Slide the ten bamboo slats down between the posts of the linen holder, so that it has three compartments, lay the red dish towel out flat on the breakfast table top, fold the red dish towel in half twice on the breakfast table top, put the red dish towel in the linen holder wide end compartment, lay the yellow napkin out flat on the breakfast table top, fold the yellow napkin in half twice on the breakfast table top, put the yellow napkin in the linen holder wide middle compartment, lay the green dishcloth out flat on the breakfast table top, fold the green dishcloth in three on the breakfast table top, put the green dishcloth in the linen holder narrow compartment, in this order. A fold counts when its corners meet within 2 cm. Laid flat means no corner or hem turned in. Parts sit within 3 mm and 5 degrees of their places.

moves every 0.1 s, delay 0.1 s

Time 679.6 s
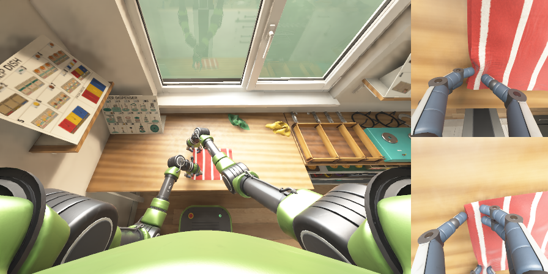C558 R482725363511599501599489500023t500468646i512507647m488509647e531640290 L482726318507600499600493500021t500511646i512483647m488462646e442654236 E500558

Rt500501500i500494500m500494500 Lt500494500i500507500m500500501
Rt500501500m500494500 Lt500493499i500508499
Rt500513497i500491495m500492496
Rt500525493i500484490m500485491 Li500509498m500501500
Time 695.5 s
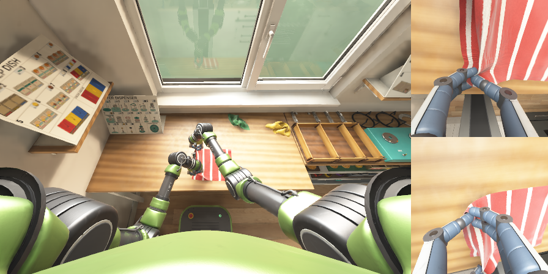C558 R487714361513599500599487500000t500482642i512491642m488492642e535644284 L486713317508600500600492500000t500494641i512488648m488482643e441654235 E500558

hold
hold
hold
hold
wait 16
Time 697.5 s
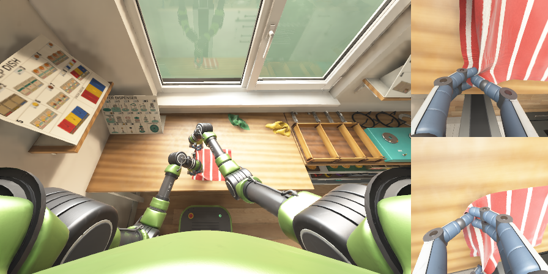C558 R487714361513599500599487500000t500482642i512491642m488492642e535644284 L486713317508600500600492500000t500494641i512488648m488482643e441654235 E500558

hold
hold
L500502498
L499504498500500501500
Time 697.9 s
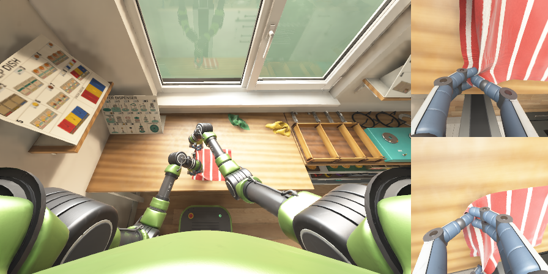C558 R487714361513599500599487500000t500482642i512491642m488492642e535644284 L486713317508600500600492500000t500494641i512488648m488482643e441654235 E500558

L497509497
L495513498500500502500
L493516498
L493517498500500502500
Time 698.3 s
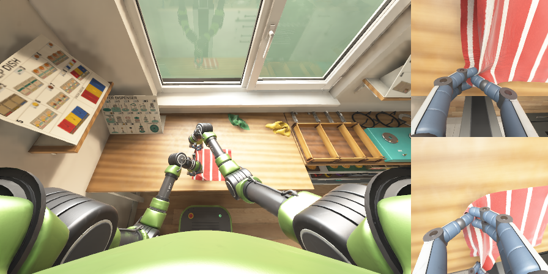C558 R487714361513599500599487500000t500482642i512491642m488492642e535644284 L485716317507600500600493500000t500494641i512488648m488482643e441654234 E500558

L493518498
L495518498
L496516498
R500498500 L497513498
